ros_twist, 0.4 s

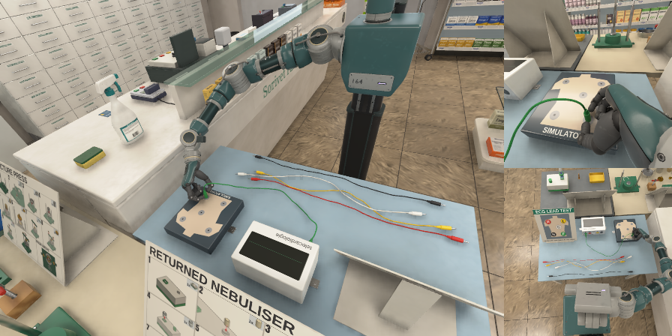R 583 -392 41, 6 66 -75, 100 -8 1, 11, tips 18 28 107, 17 66 108, 6 44 73, -10 41 62, -21 39 57. Base. Camera 965 116 669, -61 -45 -66, -51 85 -12

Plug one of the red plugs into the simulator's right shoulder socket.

twist: {linear: {x: -0.002, y: -0.017, z: 0.021}, angular: {x: 0.00, y: 0.00, z: 0.00}}
gripper: {position: 0.011}
thumb: {thumb_x: 0.000, thumb_y: 0.000, thumb_z: 0.000}
index: {index_x: 0.000, index_y: 0.000, index_z: 0.000}
middle: {middle_x: 0.000, middle_y: 0.000, middle_z: 0.000}
ring: {ring_x: 0.000, ring_y: -0.001, ring_z: 0.006}
little: {little_x: 0.000, little_y: 0.000, little_z: 0.004}
cmd_vel: {linear: {x: 0.000, y: 0.000}, angular: {z: 0.000}}
